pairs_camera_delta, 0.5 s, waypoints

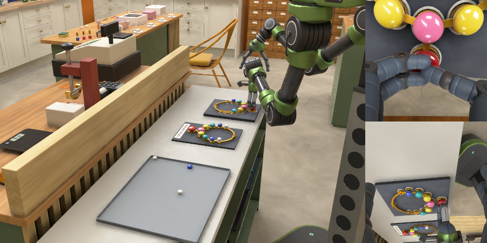R 392 -295 2174, -8 98 17, 95 13 -30, 126, tips 0 -75 146, 12 74 147, -12 74 147. L 353 -75 2004, -1 92 38, 34 -36 87, 0, tips 0 3 127, 12 -4 129, -12 -4 129. Base. Camera 1608, 0 -91 -41

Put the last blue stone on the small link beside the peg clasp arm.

R: position x=-1 y=+0 z=-1 | L: position x=+0 y=-19 z=-8 rotation rx=-0.1 ry=+0.0 rz=+0.0 grip=+10 thumb thumb_x=+0 thumb_y=+14 thumb_z=+2 index index_x=+0 index_y=-12 index_z=+1 middle middle_x=+0 middle_y=-12 middle_z=+1 | base forward=+0 left=+0 turn_left=+0.0
